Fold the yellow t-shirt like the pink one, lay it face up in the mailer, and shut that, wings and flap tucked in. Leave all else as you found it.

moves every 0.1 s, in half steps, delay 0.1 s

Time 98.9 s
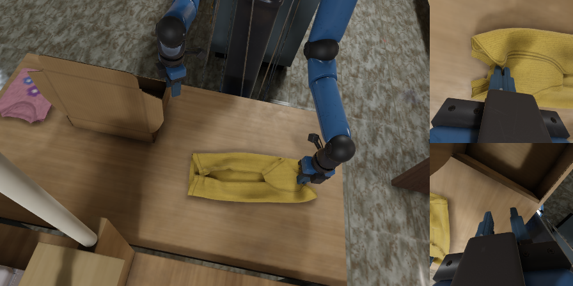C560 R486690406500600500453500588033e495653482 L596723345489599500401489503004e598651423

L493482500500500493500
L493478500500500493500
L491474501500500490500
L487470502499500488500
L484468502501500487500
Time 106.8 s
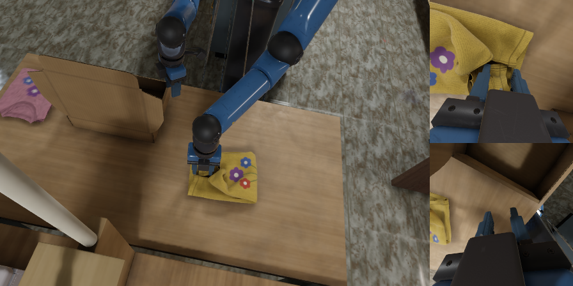C560 R486690406500600500453500588033e495653482 L512717347500600495400500503040e564640407

L478500501
L476500500
L477500502
L478500501
L480500500
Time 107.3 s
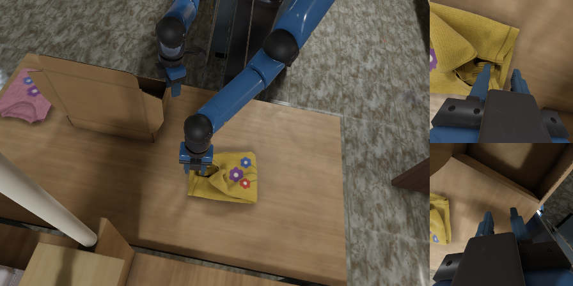C560 R486690406500600500453500588033e495653482 L505717347500600495400500503040e559636405

L486500500
L491500501
L496496501
L498488501
L500480500
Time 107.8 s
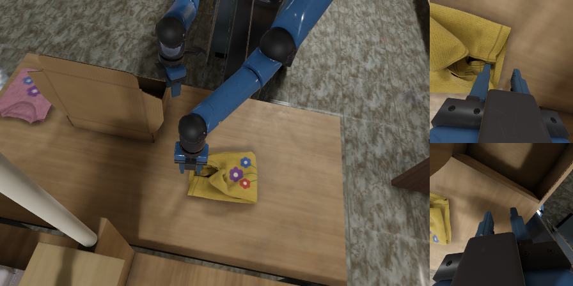C560 R486690406500600500453500588033e495653482 L503717347500600495400500503040e557635404

L502472499
L503464500
L503460500
L503456500
L503456500
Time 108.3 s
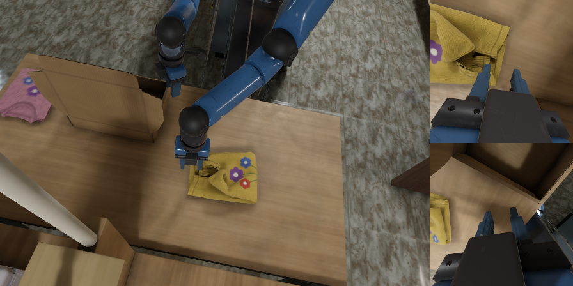C560 R486690406500600500453500588033e495653482 L504706347500600495400500503040e560637406

L503472500
hold
hold
hold
L509496499500512500497
L520492498502526499496
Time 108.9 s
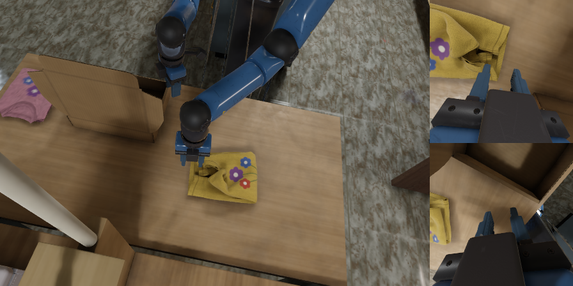C560 R486690406500600500453500588033e495653482 L504703347500600495400500505040e561638407

L526492499500530497500
L526492499500528497500
L526494499502528499500
L526496499502530499500
L525498497500530500500
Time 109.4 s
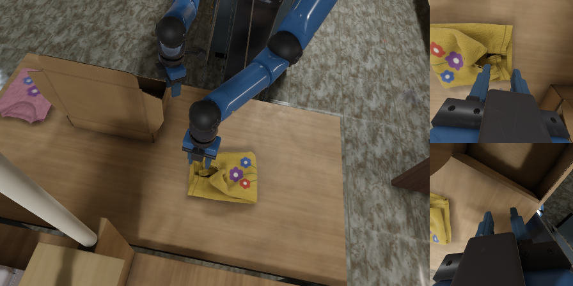C560 R486690406500600500453500588033e495653482 L510701347500600496404501529040e564640408

L525496497500530500494
L526496499500528497500
L526498499500528497500
L525500497502530499500
L525500497502530499495
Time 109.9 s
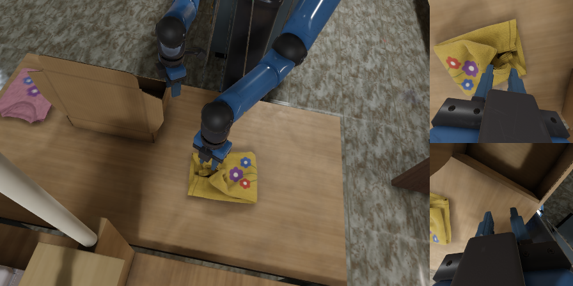C560 R486690406500600500453500588033e495653482 L518700346500600496418502558030e569643410

L526500499500528497500
L526500499499528498500
L528500497500528500500
L529500496502528499497
L532504497502528499500
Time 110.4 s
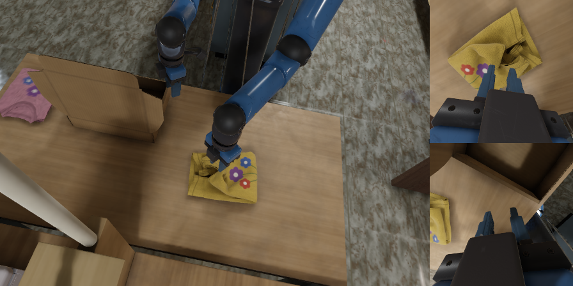C560 R486690406500600500453500588033e495653482 L525700345500600497438502578022e573645411

L532506497502528499500
L534506496502528499500
L534508496502528499497
L532510497502526499500
L529510496500526500500
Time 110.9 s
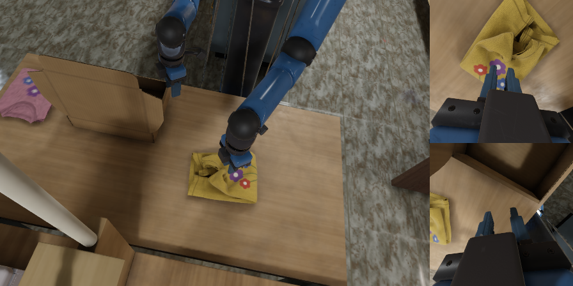C560 R486690406500600500453500588033e495653482 L535702344500600499461501592019e578646412

L525512497500528500500
L523512498502528499497
L516512498502528499500
L510514500500526500500
L506516501500520500500
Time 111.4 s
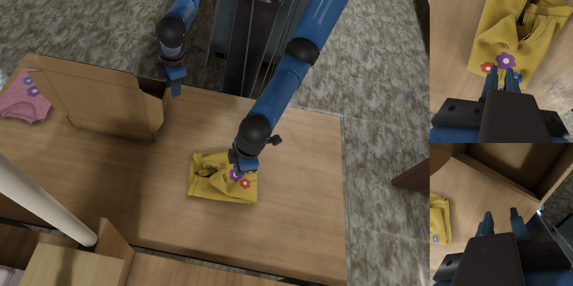C560 R486690406500600500453500588033e495653482 L541706343500600500487500599016e580647413

L503516500500514500500
L499518498500510500500
L499522498500510500500
L499524498500510500500
L500522497500508500500
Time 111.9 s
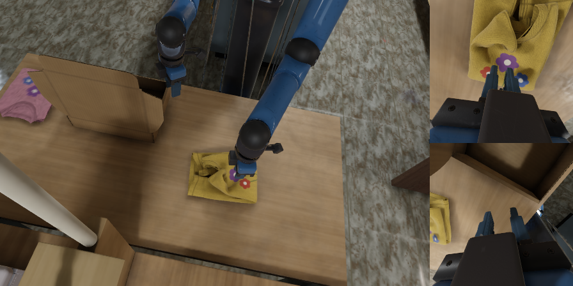C560 R486690406500600500453500588033e495653482 L541711343500600500500500600016e580647413

L502514499500506500500
L500504500
hold
hold
L490500500
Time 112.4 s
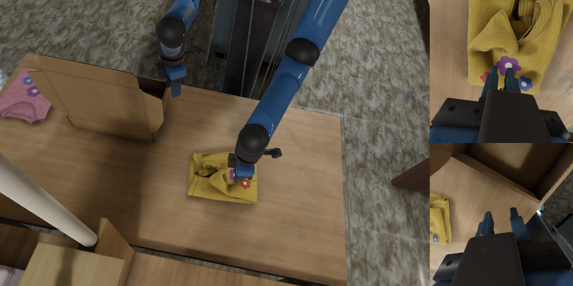C560 R486690406500600500453500588033e495653482 L541714343500600500503500600016e579646412

L479500498
L474500499
L474498499
L477500499
L477500499500500500503
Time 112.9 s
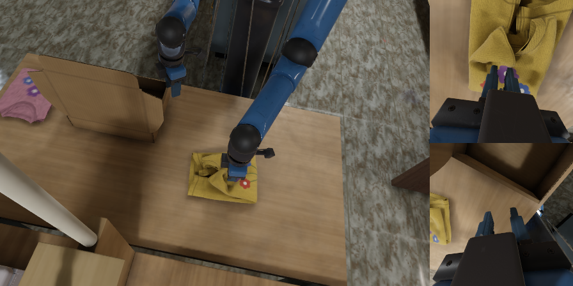C560 R486690406500600500453500588033e495653482 L535714342500600500503500600016e577645410

L477500499
L477500499
L477500499
L479500498
L480502500
